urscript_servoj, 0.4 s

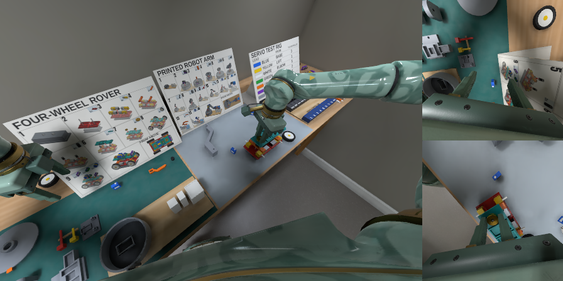R joints 107 59 -115 114 -117 87 -64, 426 -286 116, 0 0 -100, 100 5 0, 25. L joints 79 78 -77 121 -129 107 101, 383 366 144, 0 0 -100, 100 4 0, 69. Torso joints 354. Base. Camera 134 -18 534, 60 -15 -78, -24 -97 0
servoj([1.8639, 1.0270, -2.0006, 1.9970, -2.0411, 1.5251, -1.1139]) # right
rq_move(198) # right
servoj([1.3769, 1.3535, -1.3421, 2.1080, -2.2588, 1.8754, 1.7577]) # left
rq_move(95) # left
set_torso([0.354])
set_base([0.000, 0.000, 0.0000])

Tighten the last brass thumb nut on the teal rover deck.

servoj([1.7730, 1.0462, -1.8871, 1.9969, -2.0969, 1.5949, -0.2875]) # right
rq_move(219) # right
set_base([0.000, 0.000, -0.0001])
